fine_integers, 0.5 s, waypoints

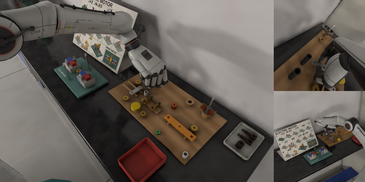R 726 -304 30, -1 -7 -100, -20 -98 7, 2, tips 24 48 155, 26 81 157, 9 61 96, -14 58 85, -30 58 77. Base. Camera 185 -518 606, 60 33 -73, 47 -88 -1
72562,-30411,3023,30548,-3107,-13,190,2413,4805,15462,2563,8135,15655,902,6115,9558,-1364,5755,8535,-3005,5769,7696,0,0,0

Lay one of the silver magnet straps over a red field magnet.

68520,-20010,9421,30557,-3085,-49,0,2563,6278,14797,2810,6743,14908,906,6211,8980,-1462,5874,8073,-3039,5937,7203,24,74,1
